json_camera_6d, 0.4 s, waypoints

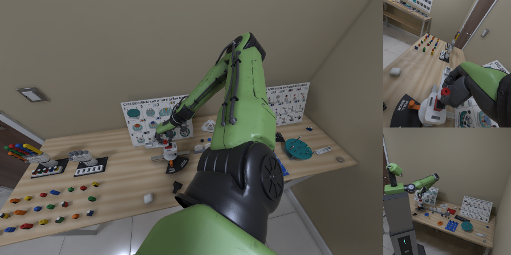R -138 72 673, -4 73 68, -100 -5 -1, 17, tips 15 30 124, 24 62 126, 6 63 125, -10 41 58. Base. Head -58 50. Camera 757, 0 -64 -77
{"arm": {"position": [-0.138, 0.072, 0.673], "rotation": [-0.031, 0.682, -0.730, -0.999, -0.053, -0.007], "gripper": 0.017, "thumb": [0.015, 0.030, 0.124], "index": [0.024, 0.062, 0.126], "middle": [0.006, 0.063, 0.125], "ring": [-0.010, 0.041, 0.058]}, "base": [0.000, 0.000, 0.000], "head": [-1.011, 0.873]}

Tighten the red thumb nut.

{"arm": {"position": [-0.139, 0.072, 0.673], "rotation": [-0.028, 0.684, -0.729, -0.999, -0.051, -0.009], "gripper": 0.022, "thumb": [0.015, 0.027, 0.124], "index": [0.024, 0.065, 0.126], "middle": [0.006, 0.066, 0.125], "ring": [-0.010, 0.040, 0.059]}, "base": [0.000, 0.000, 0.000], "head": [-1.011, 0.873]}
